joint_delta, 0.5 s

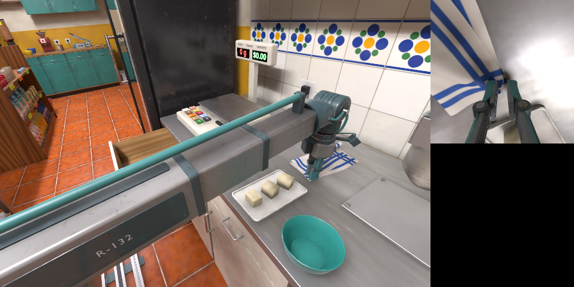R joints -3 93 133 133 0 -93 32, 774 37 883, 0 0 -100, -49 -87 0, 13. Torso joints 586. Base. Camera 289 -242 1335, 39 74 -55, 86 -50 -7

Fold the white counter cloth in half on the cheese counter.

R500508500500500492545507 B500500500
